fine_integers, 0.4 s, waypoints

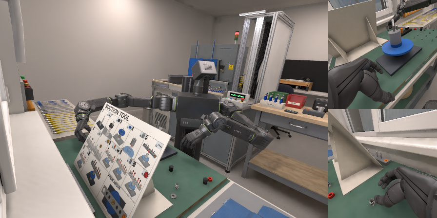R 428 -571 861, 17 69 -71, 96 -29 -5, 24, tips 12 21 104, 20 57 106, 6 57 105, -8 34 55, -18 33 50. L 408 -74 867, -34 -19 -92, -50 87 0, 38, tips 13 -5 105, 13 -73 105, 5 -37 62, -9 -34 55, -18 -32 50. Base. Camera 1202 -182 1273, -96 -3 -27, -5 100 8
42754,-57123,86118,-20364,-14792,-7964,2369,1245,2095,10440,1980,5713,10565,561,5737,10499,-804,3390,5507,-1785,3294,4985,40840,-7437,86738,7154,-26572,1385,3756,1298,-485,10486,1295,-7323,10542,526,-3679,6204,-873,-3403,5530,-1831,-3230,4971,0,0,0

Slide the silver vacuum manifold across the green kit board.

54615,-59237,91106,-21798,-20093,-4204,2396,1258,2083,10438,1978,5723,10564,559,5722,10573,-810,3433,5508,-1767,3296,4994,40917,-7419,86703,7152,-26561,1381,3779,1309,-439,10491,1299,-7327,10540,527,-3647,6223,-876,-3406,5538,-1803,-3231,4978,-5,-2,4
